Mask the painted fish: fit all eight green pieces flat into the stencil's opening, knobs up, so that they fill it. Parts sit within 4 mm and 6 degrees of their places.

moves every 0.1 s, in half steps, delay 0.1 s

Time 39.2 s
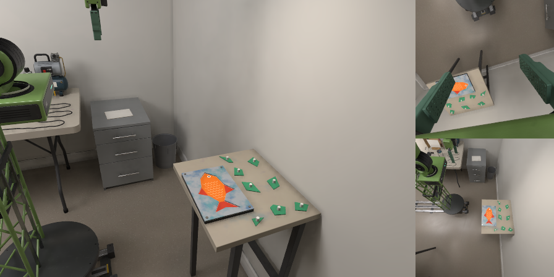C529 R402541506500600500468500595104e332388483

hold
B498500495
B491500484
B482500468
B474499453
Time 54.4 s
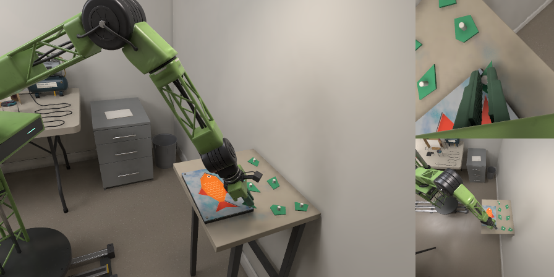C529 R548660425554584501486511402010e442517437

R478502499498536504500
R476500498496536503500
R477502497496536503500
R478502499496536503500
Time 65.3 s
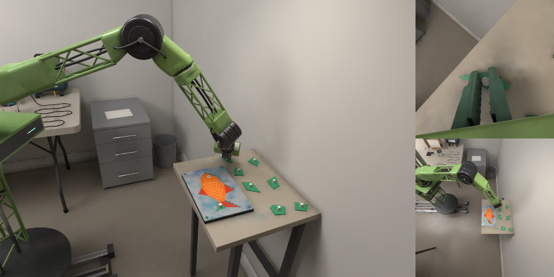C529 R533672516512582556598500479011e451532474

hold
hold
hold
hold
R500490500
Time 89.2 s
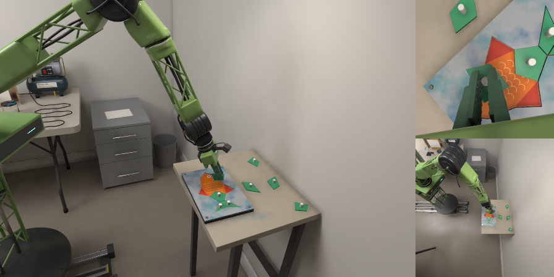C529 R522661460545589492482500402010e436504464

R475502471495534493500
R475504471495534493500
R474506472495532493500
R475506471496530491500
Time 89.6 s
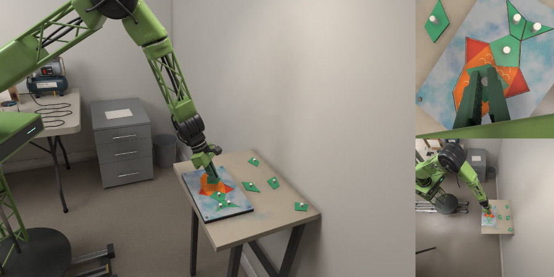C529 R517662454546586478458499409010e436504466

R476508473498528492500
R480508478497524494500
R486508483496518495500
R490506490497512496500
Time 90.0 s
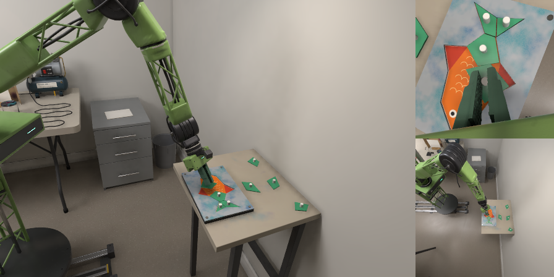C529 R512663448545583467441500419010e437505467

R496502495499506497500
R498500499
hold
hold
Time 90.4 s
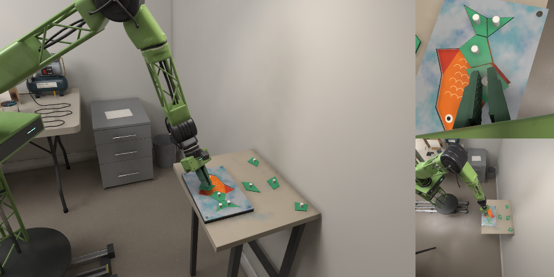C529 R511664448545582465438500421010e437505468

R501508498
R504514497
R504520497
R501518498
R500516500
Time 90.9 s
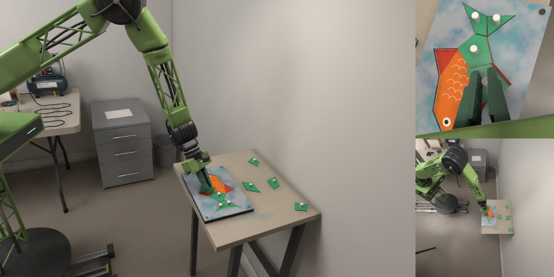C529 R511667447545582465438500421010e439508467

R500514500
R499508497
R498504495
R497502494
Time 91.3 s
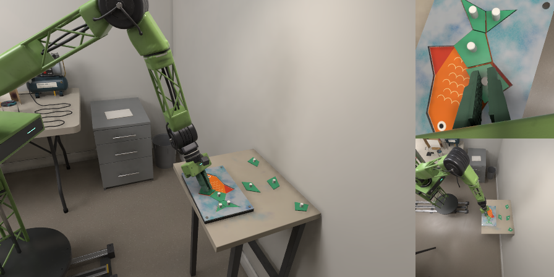C529 R511669447545582465438500421010e440510467

hold
hold
hold
R500502500500500500514
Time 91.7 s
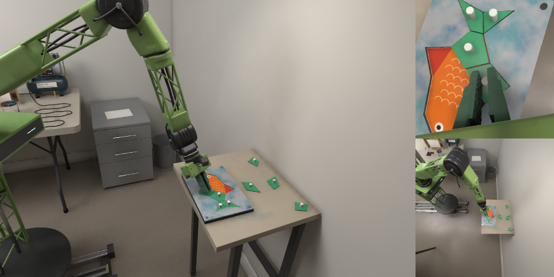C529 R511669446545582465438500421010e440510467

R500502500500500500512
hold
hold
R501494498
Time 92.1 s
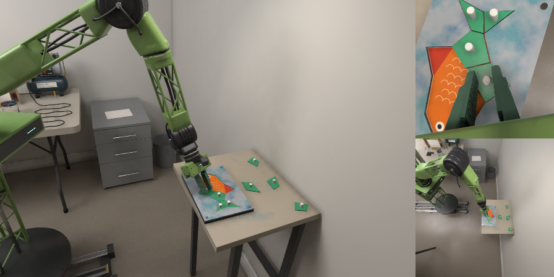C529 R511669446545582465438500421022e440510467

R501478498501500498500
R504466502501496498500
R509462512501492498500
R522468523502486501500
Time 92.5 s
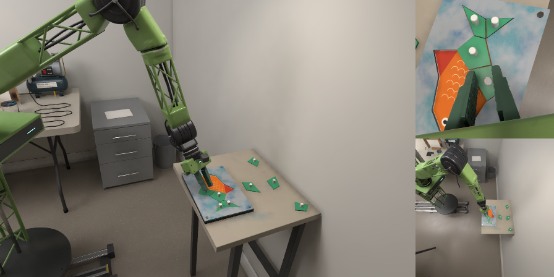C529 R512663447547582467441501420022e437505466

R529476534502478505500
R536486540502472508500
R538494543505470507500
R540496544505470507500
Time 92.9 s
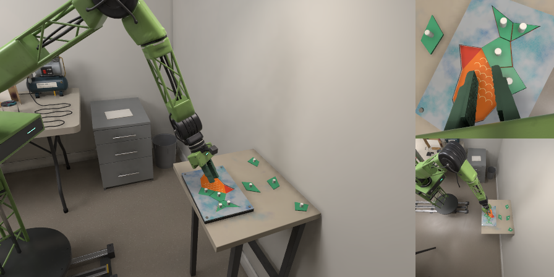C529 R519660455548585477457501410022e436503467

R540500544503468506500
R539502546503466506500
R540502544504466505500
R540498544505468503500
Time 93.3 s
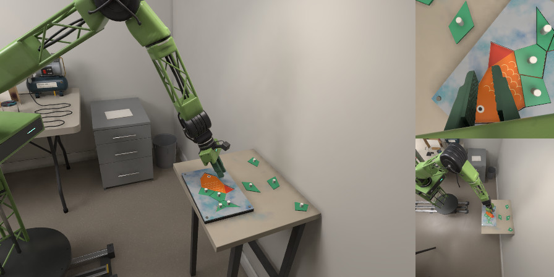C529 R527660465548587491480501402022e437506467

R539498546504468502500
R541498547504466502500
R541500547504466502500
R542498545504466500500
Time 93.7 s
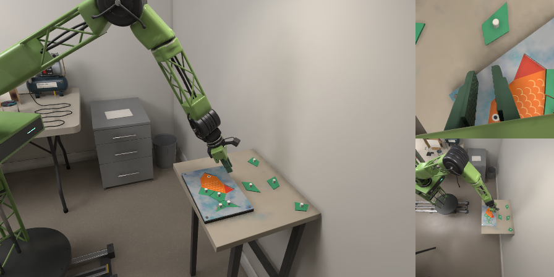C529 R535660474547588505504503400022e440509468

R542496545504464497500
R542496545505464496500
R539498546505464496500
R537498545505464496500
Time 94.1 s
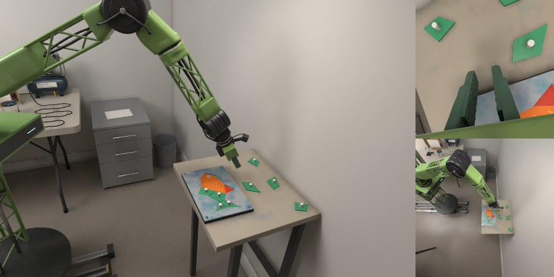C529 R544660484545587519530505405022e443515468

R537498545504464493500
R537498545505466491500
R537500545505466491500
R538500543505464491500
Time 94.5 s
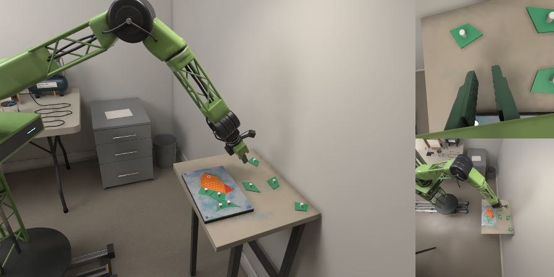C529 R551660494543584533554505416022e446521469

R535500544504464488500
R534504543504466488500
R531506539504470488500
R525508529503474490500
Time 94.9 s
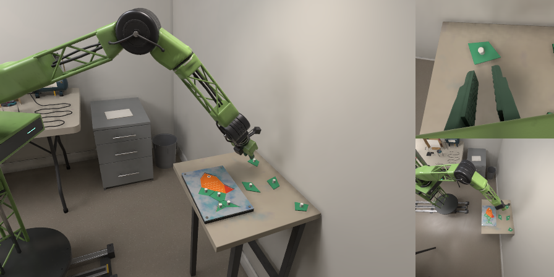C529 R559660503539580545574502432022e450530469

R518506521504482493500
R511502513503490495500
hold
hold
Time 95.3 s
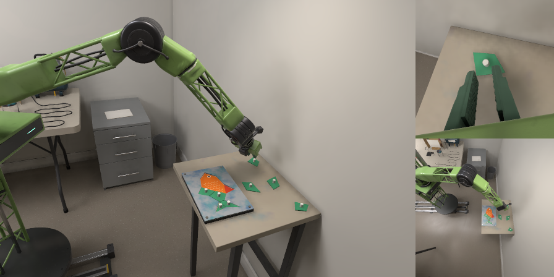C529 R561661506538578550580500439022e452534469

hold
R507514508
R513528518
R519538524
R519536524
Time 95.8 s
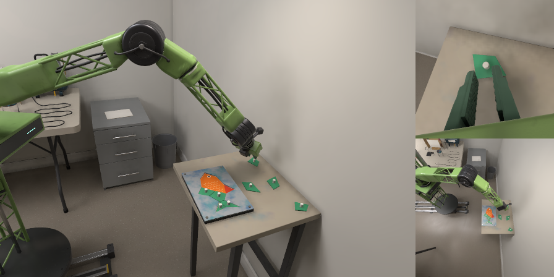C529 R563665509538578550580500439022e454540471

R516532520
R511524517
R508514511
R503508506
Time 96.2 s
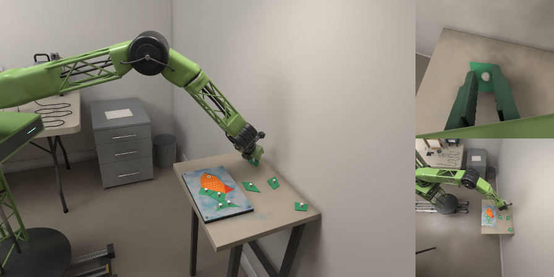C529 R566671513538578550579500439022e456546474

R502504501
hold
R500500500500500500478
hold
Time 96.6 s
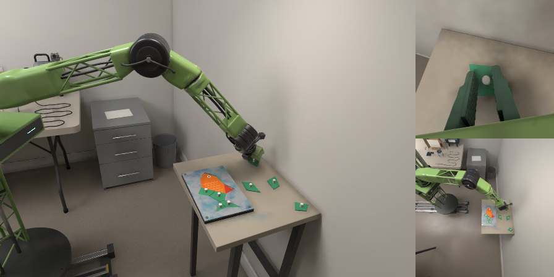C529 R567672513538578550579500439022e456547474

hold
hold
hold
hold
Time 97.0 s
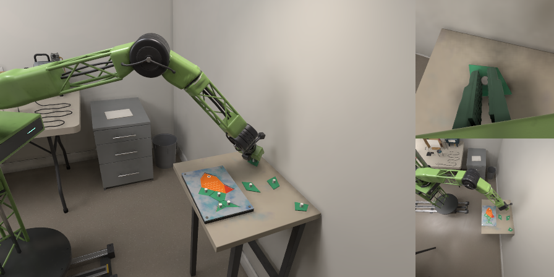C529 R566672513538578550579500439010e456547474

hold
hold
R500490500
R501478498
R497466494500504500500
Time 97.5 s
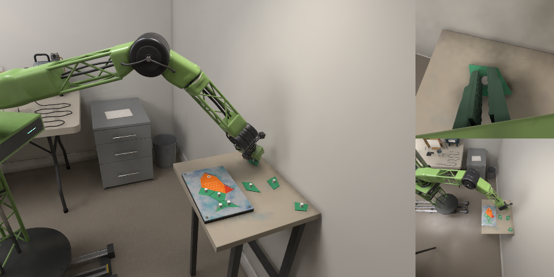C529 R567670513538578550579500439010e455545474

R491462486499510502500
R485464476498518504500
R481470467497524505500
R475480457496530507500
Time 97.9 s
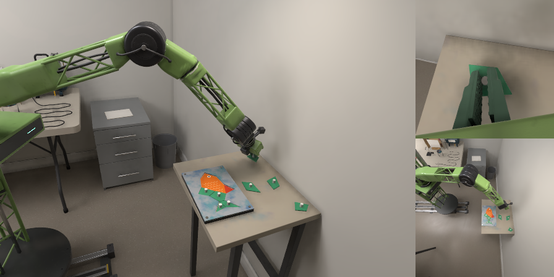C529 R564662508542579544571501430010e452535473

R472488451497536510500
R470496450497538510500
R470500450495538509500
R470502450495538509500
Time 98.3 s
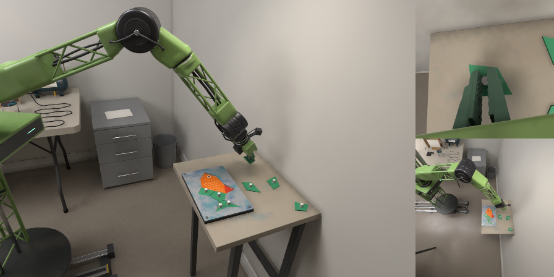C529 R558661498547583531550504413010e448525472

R468502449496536507500
R468502449495536504500
R468502449496536503500
R467500451497538501500
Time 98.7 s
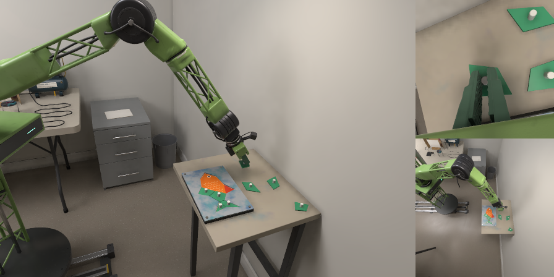C529 R551661487551585516525503403010e445519471

R467500448497538501500
R464502449496536500500
R465504447496536500500
R464500449497536496500
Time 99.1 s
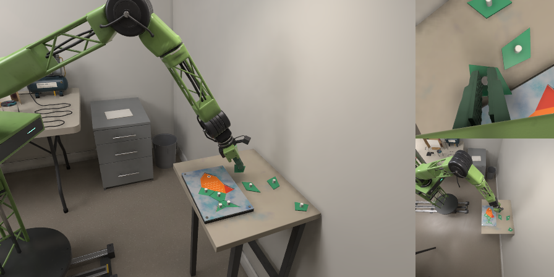C529 R545661476553585500497501400010e442514471

R464500449497534496500
R467502448497534494500
R465506447497534494500
R464506449497534494500
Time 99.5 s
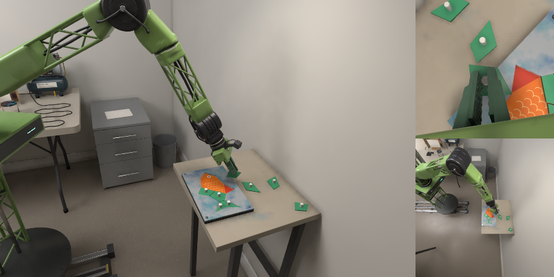C529 R537661465554582485472500404010e441511470

R466506450495534493500
R470508454495530493500
R473510461497524494500
R479508471498518495500
